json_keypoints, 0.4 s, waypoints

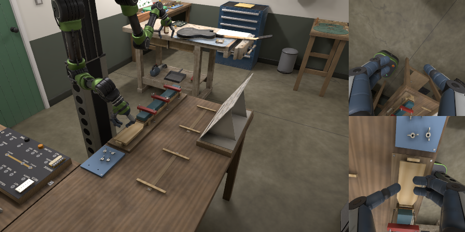R 405 -296 988, 0 1 -100, -97 -23 0, 22, tips 0 -20 129, 12 19 131, -12 19 131. L 78 701 1147, 0 0 -100, 87 50 0, 71, tips 0 45 145, 12 -43 146, -12 -44 146. Base. Camera 1129 -1088 1787, -39 72 -57, 88 48 2
{"right": {"points": [405.3, -296.8, 1108.4, 426.0, -290.7, 988.5, 384.8, -300.4, 988.4], "thumb": [0.0, -20.2, 129.4], "index": [11.5, 19.4, 130.6], "middle": [-11.5, 19.2, 130.6]}, "left": {"points": [78.6, 700.3, 1267.3, 118.0, 723.4, 1147.3, 38.7, 677.8, 1147.3], "thumb": [0.0, 45.1, 145.4], "index": [11.5, -43.1, 146.2], "middle": [-11.5, -43.8, 146.3]}, "base": [0.0, 0.0, 0.000]}

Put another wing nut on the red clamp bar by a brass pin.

{"right": {"points": [393.3, -409.9, 1065.7, 413.6, -416.9, 945.7, 372.7, -404.4, 945.7], "thumb": [0.0, -20.4, 129.5], "index": [11.5, 19.6, 130.8], "middle": [-11.5, 19.5, 130.8]}, "left": {"points": [78.7, 700.4, 1267.2, 118.1, 723.4, 1147.2, 38.8, 677.9, 1147.3], "thumb": [0.0, 45.6, 144.9], "index": [11.5, -43.5, 146.2], "middle": [-11.5, -43.4, 146.2]}, "base": [0.0, 0.2, 0.000]}
